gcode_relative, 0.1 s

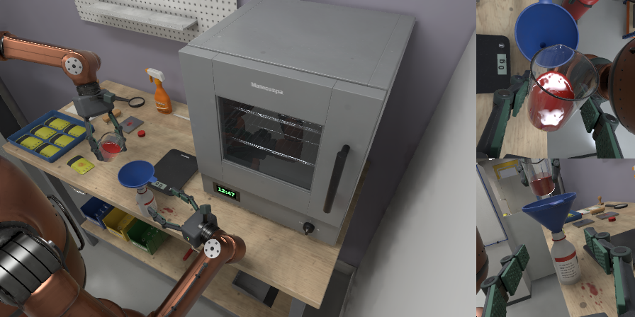R 408 -240 148, 18 98 0, 98 -18 0, 86. L 434 -30 264, -24 -30 -92, -95 26 16, 66. Camera -12 -759 933, 62 36 -70, 48 -88 -3

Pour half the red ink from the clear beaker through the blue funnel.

T2 G91 G1 X0.0 Y0.0 Z0.0 A0.0 B0.0 C0.0 S56.4
